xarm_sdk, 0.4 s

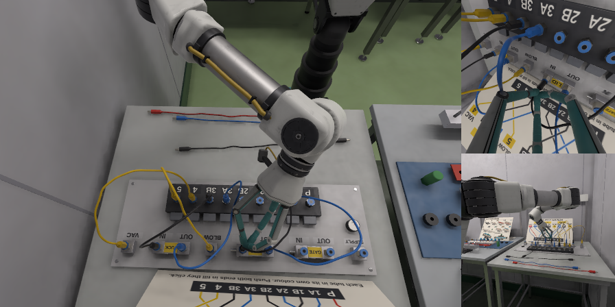R 704 -353 95, 51 -39 -77, 34 91 -23, 0, tips 0 -3 199, -4 5 199, -6 1 200. Base. Camera 762 -381 654, -43 0 -90, 3 100 -1
arm.set_servo_cartesian([704.0, -352.8, 94.6, -163.0, 36.8, 170.2])
arm.set_gripper_position(0)
arm.move_thumb(0.0, -2.5, 199.0)
arm.move_index(-4.3, 5.2, 198.6)
arm.move_middle(-6.2, 1.0, 199.9)
base.move(0.0, 0.0, 0.0)

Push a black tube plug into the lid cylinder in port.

arm.set_servo_cartesian([702.3, -351.1, 93.2, -163.0, 36.8, 170.2])
arm.set_gripper_position(94)
arm.move_thumb(0.0, -17.0, 199.7)
arm.move_index(14.3, 9.4, 199.6)
arm.move_middle(-15.3, 8.5, 199.9)
